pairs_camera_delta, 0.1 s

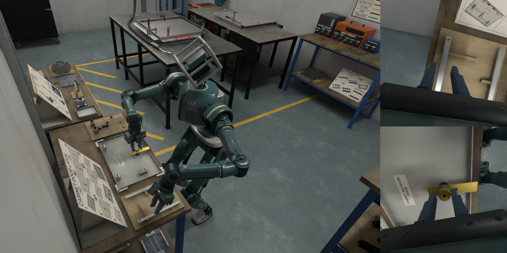R -307 122 1436, -6 78 62, 80 -34 50, 30. L -156 365 1124, -40 84 38, -53 -55 64, 31. Base. Camera 1055, 5 -79 -62

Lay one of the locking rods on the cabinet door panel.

R: position x=+0 y=-1 z=+0 rotation rx=+1.4 ry=-19.8 rz=-15.6 | L: position x=+0 y=+0 z=+0 | base forward=+0 left=+0 turn_left=+0.0
